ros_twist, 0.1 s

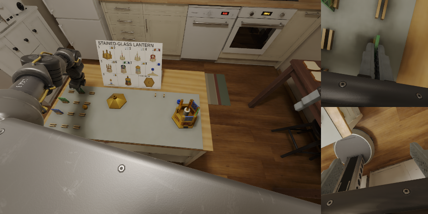R 403 -377 433, 0 0 -100, 0 -100 0, 110. L 510 694 58, -6 40 -91, 99 17 0, 4. Base. Head 15 59. Camera 116 18 750, 49 13 -86, 26 -97 0

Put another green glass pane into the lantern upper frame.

right_twist: {linear: {x: 0.000, y: 0.000, z: 0.000}, angular: {x: 0.00, y: 0.00, z: 0.00}}
right_gripper: {position: 0.110}
left_twist: {linear: {x: 0.003, y: -0.053, z: 0.107}, angular: {x: -0.04, y: 0.00, z: -0.22}}
left_gripper: {position: 0.000}
cmd_vel: {linear: {x: 0.000, y: 0.000}, angular: {z: 0.00}}
head: {pan: 0.00, tilt: 0.00}
